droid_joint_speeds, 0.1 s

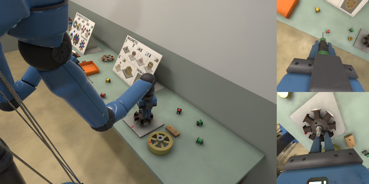R joints -5 16 80 0 -97 129, 535 -178 78, 0 0 -100, 83 -56 0, 16. L joints 6 -10 136 3 -95 -5, 448 241 242, 52 0 -85, 0 -100 0, 30. Torso joints 795. Base. Camera -134 -668 836, 63 51 -59, 64 -77 1

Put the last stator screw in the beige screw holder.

[0.01, 0.01, -0.09, 0.00, 0.08, -0.01, 0.83, 0.00, 0.00, 0.00, 0.00, 0.00, 0.00, 1.00, 0.000, 0.000, 0.000, 0.00]
